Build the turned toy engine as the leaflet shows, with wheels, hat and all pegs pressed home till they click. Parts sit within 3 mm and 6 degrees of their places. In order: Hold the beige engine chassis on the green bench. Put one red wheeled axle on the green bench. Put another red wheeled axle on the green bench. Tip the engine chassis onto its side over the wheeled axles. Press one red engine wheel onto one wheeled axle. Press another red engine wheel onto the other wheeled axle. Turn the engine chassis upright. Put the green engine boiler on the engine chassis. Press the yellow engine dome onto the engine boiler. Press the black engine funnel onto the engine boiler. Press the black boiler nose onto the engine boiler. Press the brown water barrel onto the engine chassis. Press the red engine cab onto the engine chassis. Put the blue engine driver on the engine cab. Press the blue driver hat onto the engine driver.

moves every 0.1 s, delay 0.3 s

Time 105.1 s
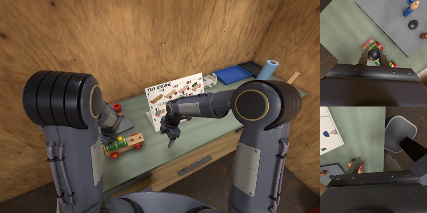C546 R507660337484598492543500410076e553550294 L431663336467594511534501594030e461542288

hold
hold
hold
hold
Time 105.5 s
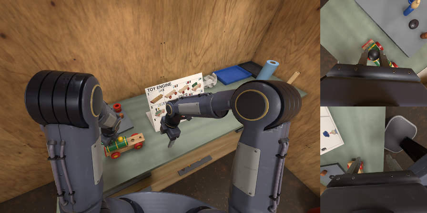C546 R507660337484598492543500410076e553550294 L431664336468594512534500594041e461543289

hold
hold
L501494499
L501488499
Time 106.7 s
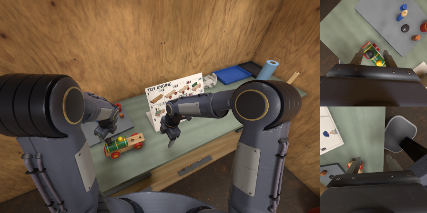C546 R507660337484598492543500410076e553551295 L429653343468594512534500594058e456540284

L487522545501499500500
L487521543
L487520544
L488518545501500500500
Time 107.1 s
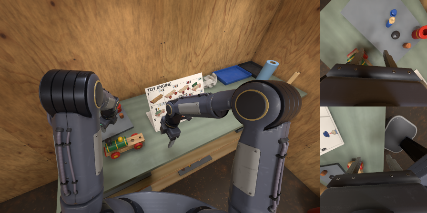C546 R507660337484598492543500410076e553550294 L424661359467594511533500595058e457547298

L488519543501499500500
L489520539
L492521529
L495520520
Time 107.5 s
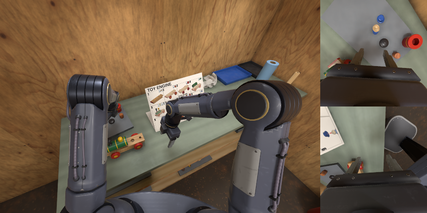C546 R507660336484598492543500410076e553550294 L418670380467594510531501595058e454564316

L498516510
L499511503
hold
hold
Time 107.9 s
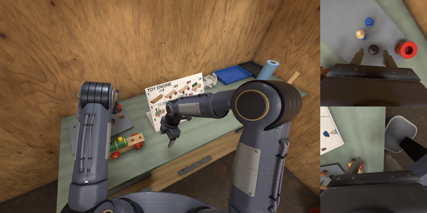C546 R507660336484598492543500410076e553550294 L416678389467594510531500595058e452573323

hold
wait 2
L499504499
L498509499
L498515498
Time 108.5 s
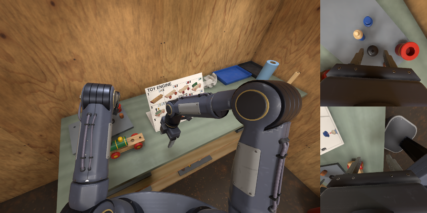C546 R507660336484598492543500410076e553550294 L415680389467594511531500595058e452575324

L498517498
L499514498
L500509499
hold
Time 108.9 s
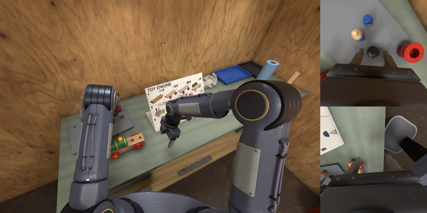C546 R507660336484598492543500410076e553550294 L414685389467594511531500595058e451577326

hold
L500499498
L500499498500500499460
L500499499500500500460
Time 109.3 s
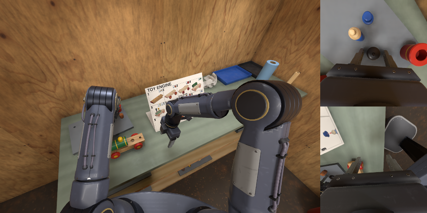C546 R507660336484598492543500410076e553550294 L414689389467594511531500595058e451580327

L500499499500500500460
L501499499500500500460
L501499499500500500490
L501499499500500500490
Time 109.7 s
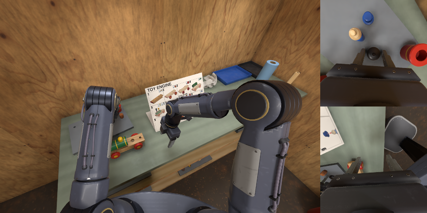C546 R507660336484598492543500410076e553550294 L414689389468594511531500595041e451580327

L500495499500500500490
L500487499
L501480499
L501478499
L501483500
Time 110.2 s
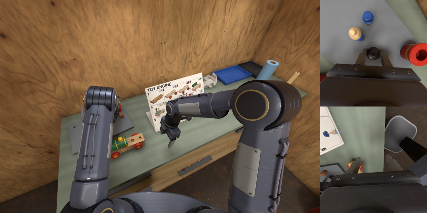C546 R507660336484598492543500410076e553550294 L414688389468594511531500595040e451579326

L500491500
L500497499
hold
hold
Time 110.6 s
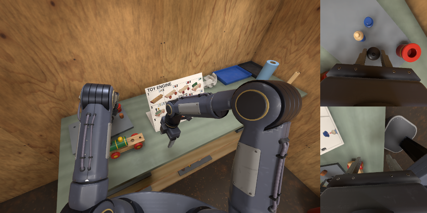C546 R507660336484598492543500410076e553550294 L414681389468594511531500595040e451575325

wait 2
L501499495500499498500
L502499490501498495500
L502500483502497490500
R500499499500500500503 L503500478503497486500
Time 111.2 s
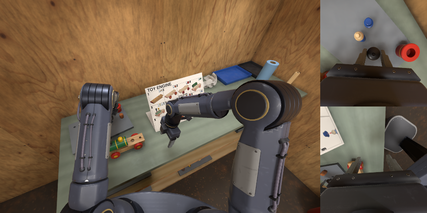C546 R507660336484598492543500410076e553550294 L414680389468594511531500595040e451575324

R494499500 L504499473503496483500
R486498500 L506498471503496481500
R473496500500500500495 L507499470503496481500
R462495501 L507499469504495480500
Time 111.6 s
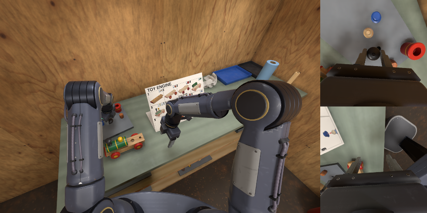C546 R507660336485598492543500409076e553550294 L415681382482598513527492596040e444570321

R453494503 L507499469504495480500
R450493504501500501505 L506499470504495481500
R447493504 L507500470503496480500
R445493505 L506499470503496480500e455506471
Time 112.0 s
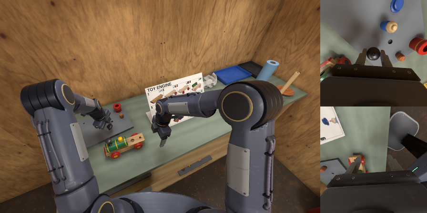C546 R495659337485599492543499410079e547552296 L418680370508598518516481597040e427564311

R445494506500500500500 L501497472503495480500
R446495506 L496496475504495481500
R447497504 L490497477504495480500
R451499502 L484497479504496480500
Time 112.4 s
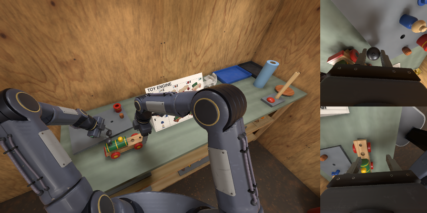C546 R472656340484598492543500410074e533556298 L420680358533591524504474596040e409563299

R462503501501501501500 L480497479504496480500
R474508501 L481496480504495480500
R489509500 L483496481504495481500
R497508499e497509506 L482495481503495481500
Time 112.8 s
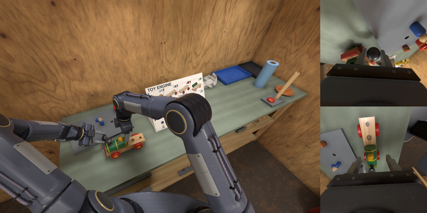C546 R451655341485598492542499409074e518565299 L415679349555577532489469595040e395568288

R500504499e501505505 L482495481503496481500
Re499503503 L482496481504496481500
R501499499500500500500 L482496482504496482500
L484495484503496484500
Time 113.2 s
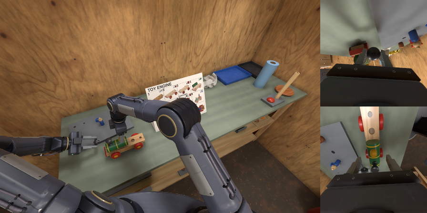C546 R446659342484598493542500409074e513571301 L406677341573555540472470591040e383579278

L489495489502497488500
L493496493501498492500
L497498496501499496500
hold
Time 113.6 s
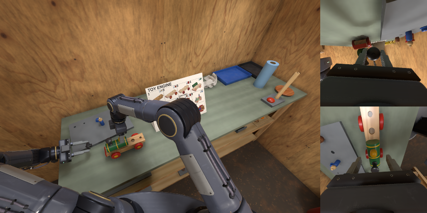C546 R446659342484598493542500409074e513571301 L400676335580537546462473588040e378587274

hold
hold
hold
hold
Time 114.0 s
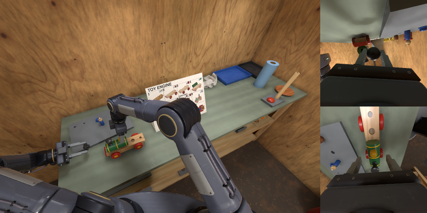C546 R446659342484598493542500409074e513571301 L398676334582533548459474587040e376590272

hold
L502498500
hold
L501499499
hold
R501501499
R501506500
R502513500
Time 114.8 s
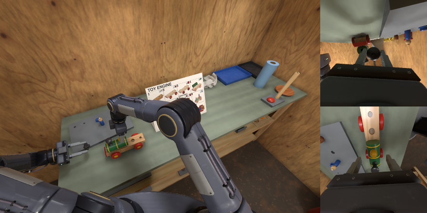C546 R446659342484598493542500409074e513571301 L399676334582533548459474588040e376590272

R502524499
R502533497
R502536497
R501532497
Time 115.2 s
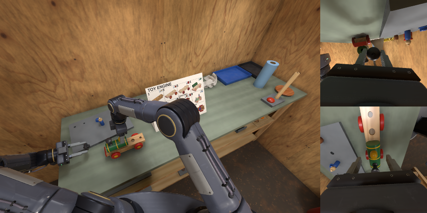C546 R447663342484598493542500409074e512573302 L398676334582533548459474588040e376590272

R500523498
R500513498
R501506499
hold
